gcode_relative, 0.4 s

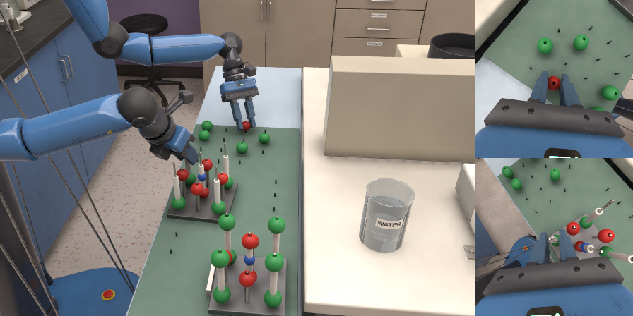R 468 1 105, 22 53 -82, 92 -38 0, 23. L 558 272 38, 29 -50 -82, -86 -50 0, 26. Base. Camera 752 -860 714, -16 81 -57, 98 18 -2

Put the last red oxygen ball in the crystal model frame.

T1 G91 G1 X-6.9 Y-25.5 Z36.9
T2 G91 G1 X-4.9 Y-36.9 Z43.3 A0.0 B0.0 C0.0 S16.7
